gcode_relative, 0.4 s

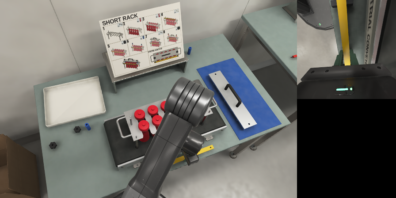R 184 -375 24, 0 0 -100, 99 -17 0, 19. Base. Camera 40 -63 1082, 42 -26 -87, -51 -86 1

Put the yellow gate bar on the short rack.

G91 G1 X0.3 Y-0.9 Z9.8 A0.0 B0.0 C0.0 S0.0
